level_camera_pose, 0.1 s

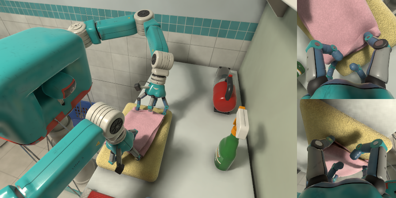R -72 503 314, 14 97 22, -80 -2 60, 112, tips 0 -45 125, 19 0 91, 0 80 120, -19 0 91. L 13 497 491, -19 90 -38, -95 -8 29, 90, tips 0 59 123, 19 0 91, 0 -45 123, -20 0 90. Camera 568, 0 66 76, 100 0 0
R482626328514597522420498560112t500500500i500500500m500500500r500500500 L503624373481590462405492529090t500500500i500500500m500500500r500500500

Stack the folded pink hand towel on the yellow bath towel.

R482626329515597521419500559111t500499500m500498501 L503625373481591462405492529089i500500501
